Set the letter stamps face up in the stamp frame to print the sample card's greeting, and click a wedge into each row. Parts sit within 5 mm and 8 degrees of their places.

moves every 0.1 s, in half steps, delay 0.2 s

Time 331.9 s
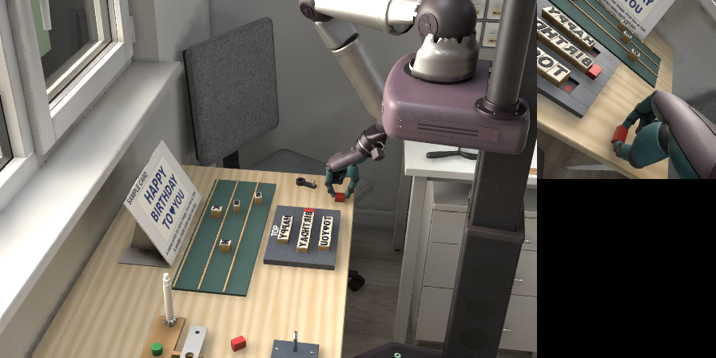C531 R547740637500600500401500514010t515529624i515564625m507544571r490541563l479540557e530614644

hold
Rm500500497r499500497l500500498
hold
R502492498
R500484498i503480493m500500497r500501498l500501498
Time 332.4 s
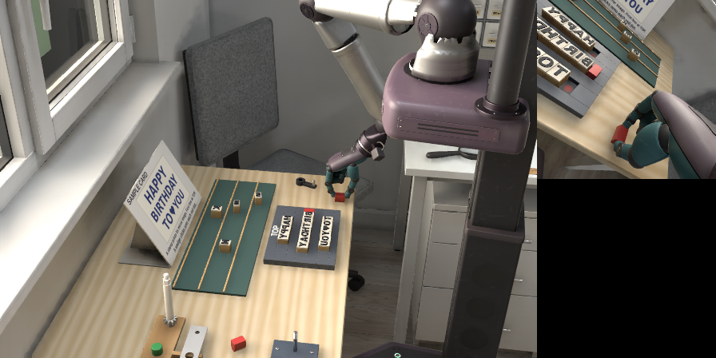C531 R547740637500600500401500514010t515529624i515564625m507544566r490540559l479540554e530614644

R500472498
R501462496
R497456483
R491456468m500501499r500501499l500501499
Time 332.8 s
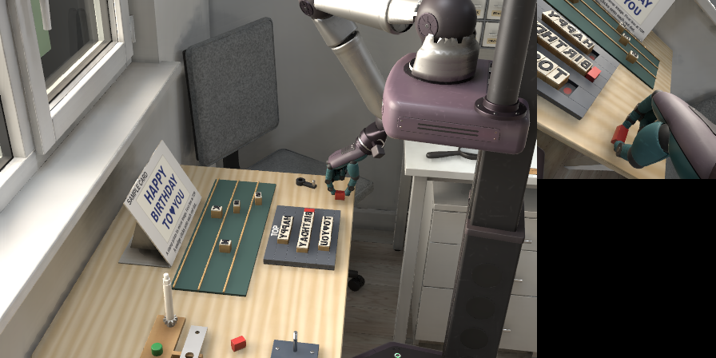C531 R547736637500600500401500514010t515529624i515564625m507544563r490541557l478541552e529611644

R481466444
R474478425
R471490412
R469496407
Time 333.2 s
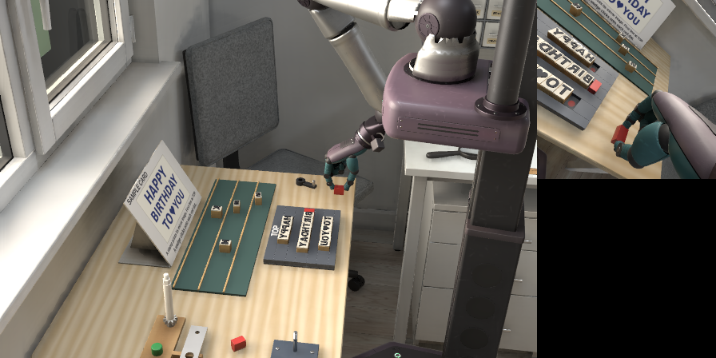C531 R544731630500600500401500514010t515529624i515564625m507545563r490542556l478542551e526606642

R471500412
R473502422
R478512439
R485522455
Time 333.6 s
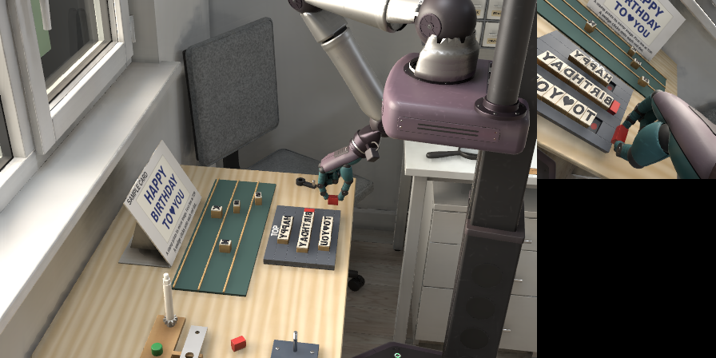C531 R539731616500600500401500514010t515529624i515564625m507545562r490542556l478542551e521608637

R491526472
R496524487
R499518494
hold
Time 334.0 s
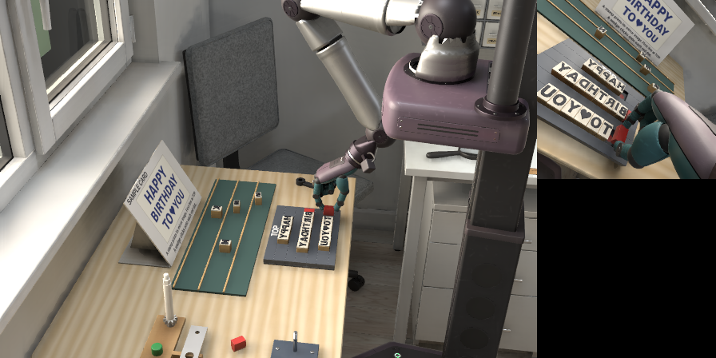C531 R537735611500600500401500514010t515529624i515564625m507545562r490542556l478542551e520612635

hold
hold
hold
R502500500
R502502500
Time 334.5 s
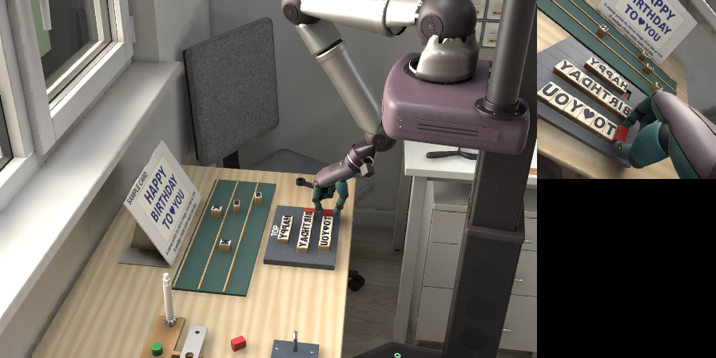C531 R537735611500600500401500514010t515529624i515564625m507545562r490542556l478542551e520613634

hold
R502504500
R502504500
R502504500
R502504500
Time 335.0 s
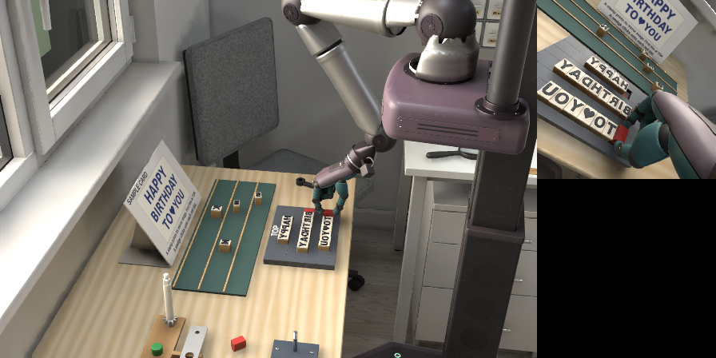C531 R537736611500600500401500514010t515529624i515564625m507545562r490542556l478542551e520614634

hold
hold
hold
R500504498
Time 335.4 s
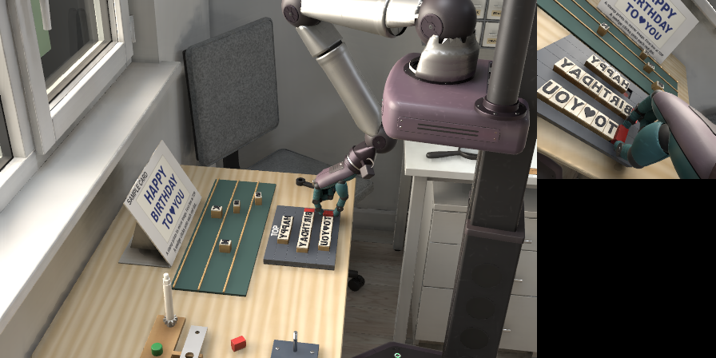C531 R537737611500600500401500514010t515529624i515564625m507545562r490542556l478542551e520614634

R500506498
R500508498
R500508498
R502510500
R502512500
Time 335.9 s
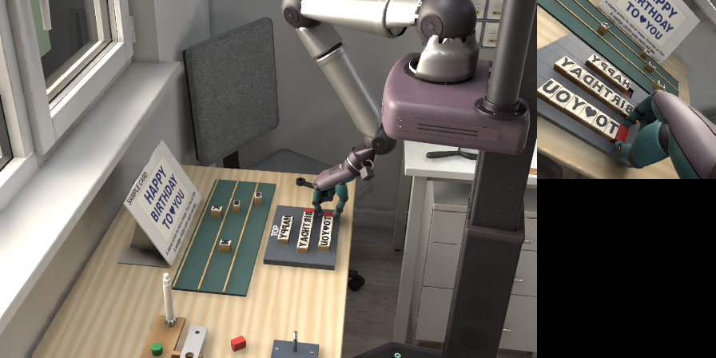C531 R537738611500600500401500514010t515529624i515564625m507545562r490542556l478542551e520615634

R502512500
R502512498
R502514498
R502516498
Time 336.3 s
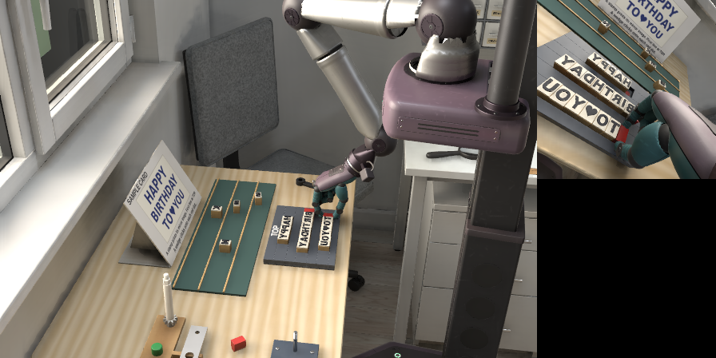C531 R537739611500600500401500514011t515529624i515564625m507545562r490542556l478542551e520616634

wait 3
R502512498t502516496i503485496r500501500
R502508498t502512497i502488497
R502504498t501510498i501491498
R503500496t501508498i501492498
Rt501507499i501494499m500500501l501499501
Rt501506499m500499502r500499502
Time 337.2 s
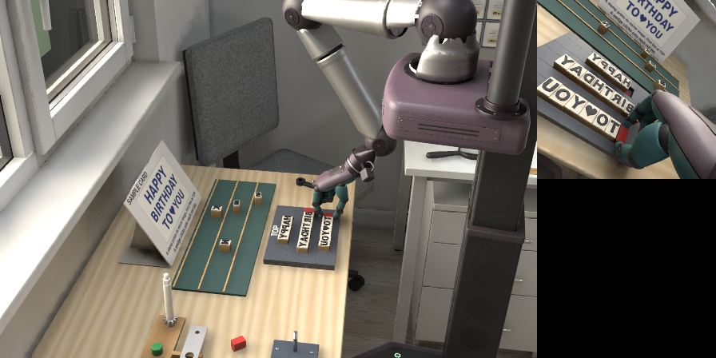C531 R537739611500600500401500514011t514528624i515564625m507545562r490543556l478542551e520616634

Ri501495499m500499503l501499502
Rt501505499m500499503r500499503l500499502
Ri500496499m500500503l500499502
Rm499500503r500500502l500499502
Rr500500502
